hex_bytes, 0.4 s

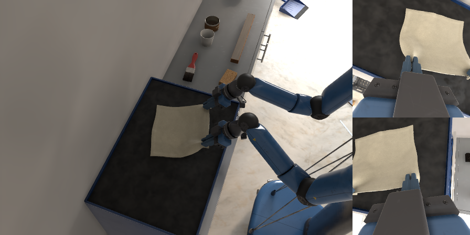R 131 1180 837, -64 77 5, 8 0 100, 3. L 115 1178 650, -64 76 6, 8 0 100, 7. Camera 2212, 0 84 55, 100 0 0

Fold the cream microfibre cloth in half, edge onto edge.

AE17FD49C800800800FFFAE27FB49A8018427F3F09
